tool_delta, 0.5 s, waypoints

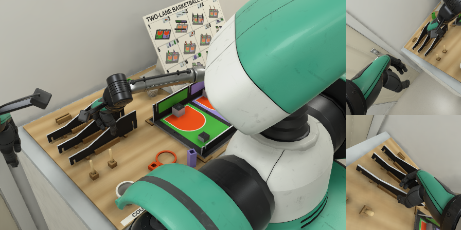R -193 634 739, 10 99 10, -70 0 72, 26, tips 15 26 124, 24 68 126, 6 67 125, -10 40 66, -22 39 60. L -321 464 460, 0 100 1, 41 1 -91, 24, tips 15 -27 124, 24 -67 125, 6 -66 125, -10 -40 66, -22 -40 59. Base. Camera 707, 0 62 78, 100 0 0

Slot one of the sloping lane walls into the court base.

R501500504500500500487t501509500i497494500m498493501r500500500l500500500 L500500500500500500501t500500500i500500500m500500500r500500500l501500500 B500500500
